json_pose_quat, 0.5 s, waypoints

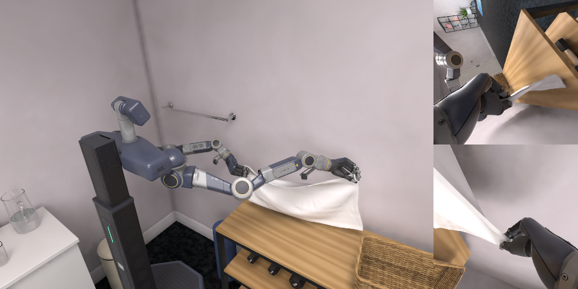R 555 -829 324, 0 -89 -47, 100 0 0, 0, tips 17 45 125, 24 58 127, 4 51 125, -12 47 122, -28 49 109. L 515 -291 201, 49 -71 -50, 87 46 19, 0, tips 16 -40 125, 22 -52 126, 3 -49 125, -12 -47 122, -28 -49 110. Camera -544 -1021 999, 68 60 -42, 63 -78 -8
{"right": {"position": [0.555, -0.829, 0.324], "rotation": [0.366, 0.604, 0.606, -0.365], "gripper": 0.000, "thumb": [0.017, 0.045, 0.125], "index": [0.024, 0.058, 0.127], "middle": [0.004, 0.051, 0.125], "ring": [-0.012, 0.047, 0.122], "little": [-0.028, 0.049, 0.109]}, "left": {"position": [0.515, -0.291, 0.201], "rotation": [0.464, 0.487, 0.717, -0.182], "gripper": 0.000, "thumb": [0.016, -0.040, 0.125], "index": [0.022, -0.052, 0.126], "middle": [0.003, -0.049, 0.125], "ring": [-0.012, -0.047, 0.122], "little": [-0.028, -0.049, 0.110]}}

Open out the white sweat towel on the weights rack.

{"right": {"position": [0.535, -0.834, 0.304], "rotation": [0.355, 0.609, 0.613, -0.356], "thumb": [0.019, 0.079, 0.108], "index": [0.019, 0.034, 0.118], "middle": [0.005, 0.043, 0.121], "little": [-0.028, 0.050, 0.109]}, "left": {"position": [0.504, -0.290, 0.194], "rotation": [0.464, 0.486, 0.718, -0.182], "thumb": [0.019, -0.073, 0.108], "index": [0.019, -0.031, 0.117], "middle": [0.005, -0.041, 0.120], "little": [-0.027, -0.050, 0.110]}}
